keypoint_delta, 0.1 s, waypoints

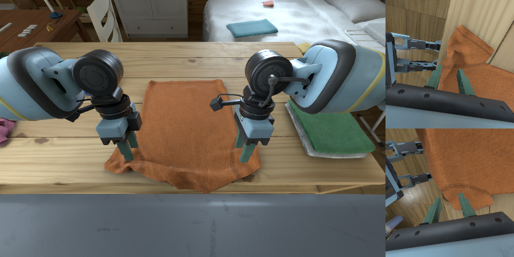R 134 370 159, -1 94 -35, 0 35 94, 42. L -169 371 162, 2 94 -35, -5 35 94, 36. Base. Head 0 58. Camera 1266, 0 85 53, 100 0 0

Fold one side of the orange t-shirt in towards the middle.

R517458499484511520483500524 L478454501505504534527513522 B500500500 E500499
